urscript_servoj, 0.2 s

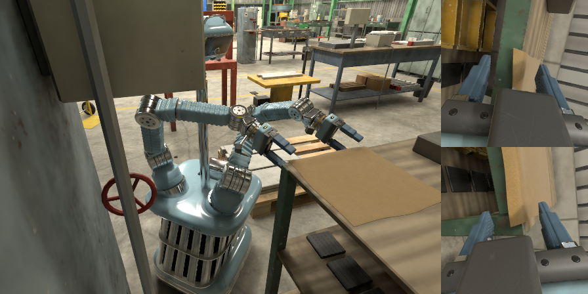R joints -51 43 54 93 -98 41 -2, 155 416 898, 30 89 -34, 27 27 93, 67. L joints 20 -74 -24 123 -70 45 106, -28 600 897, 30 89 -35, 27 27 92, 67. Torso joints 248. Camera 860 537 1311, -78 -39 -48, -45 89 -1
servoj([-0.8855, 0.7489, 0.9486, 1.6195, -1.7026, 0.7243, -0.0364]) # right
rq_move(72) # right
servoj([0.3489, -1.2928, -0.4255, 2.1396, -1.2163, 0.7902, 1.8427]) # left
rq_move(74) # left
set_torso([0.248])

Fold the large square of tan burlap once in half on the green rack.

servoj([-0.8855, 0.7547, 0.9467, 1.6102, -1.7012, 0.7218, -0.0446]) # right
servoj([0.3476, -1.2839, -0.4270, 2.1369, -1.2192, 0.7863, 1.8494]) # left
